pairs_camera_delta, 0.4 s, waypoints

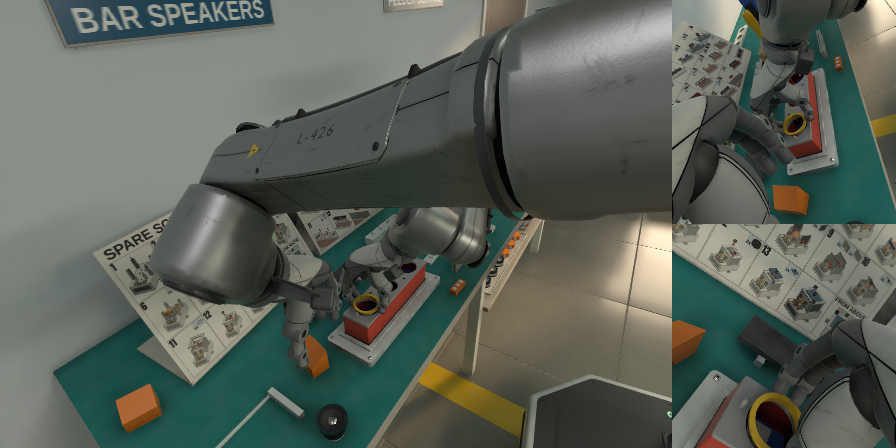R 60 154 703, 8 86 50, -78 -26 58, 47, tips 13 18 134, 26 82 135, 7 81 135, -11 44 67. L -25 143 463, 11 86 49, -30 50 -81, 66, tips 12 -10 134, 26 -92 135, 7 -92 135, -11 -44 71. Base. Camera 565, -11 -87 -49

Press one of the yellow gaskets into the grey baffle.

R: position x=+0 y=+0 z=+0 rotation rx=-0.3 ry=+0.2 rz=-0.2 grip=-15 thumb thumb_x=-1 thumb_y=+3 thumb_z=+0 index index_x=-1 index_y=-3 index_z=-1 middle middle_x=+0 middle_y=-1 middle_z=+0 ring ring_x=+0 ring_y=+0 ring_z=+0 | L: position x=+0 y=+0 z=+0 grip=+1 thumb thumb_x=+0 thumb_y=+0 thumb_z=+0 index index_x=+0 index_y=+0 index_z=+0 middle middle_x=+0 middle_y=+0 middle_z=+0 ring ring_x=+0 ring_y=+0 ring_z=+0 | base forward=+0 left=+0 turn_left=+0.0
